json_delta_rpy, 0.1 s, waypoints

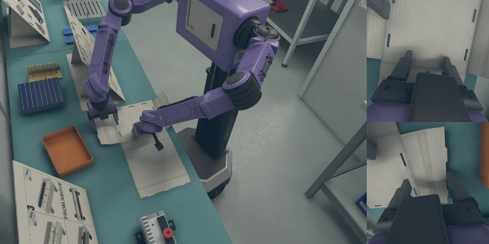R 574 -19 882, -6 1 -100, 97 -25 -6, 80. L 464 91 870, -12 -49 -86, -97 25 0, 66. Base. Camera 877 742 1820, -46 -47 -75, -78 61 10

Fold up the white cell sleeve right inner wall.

{"right": {"position": {"x": -3.2, "y": 2.5, "z": 4.0}, "rotation": {"roll": 0.2, "pitch": 1.1, "yaw": -0.1}}, "left": {"position": {"x": 0.2, "y": 0.1, "z": -8.0}, "rotation": {"roll": 0.1, "pitch": -0.1, "yaw": 0.3}}, "base": {"forward": 0.0, "left": 0.0, "turn_left": -0.1}}
